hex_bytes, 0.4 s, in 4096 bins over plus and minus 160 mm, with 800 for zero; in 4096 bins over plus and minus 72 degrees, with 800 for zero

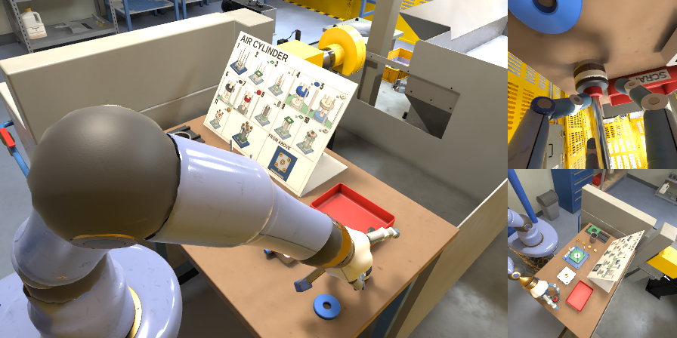R 218 585 441, 50 76 43, -7 -45 89, 73, tips 0 -10 143, 36 21 152, -71 41 147. Base. Camera 646, 2 64 77, 100 -3 0

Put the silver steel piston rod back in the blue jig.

8008008008008008007A38007C180E800800800800800800800800800
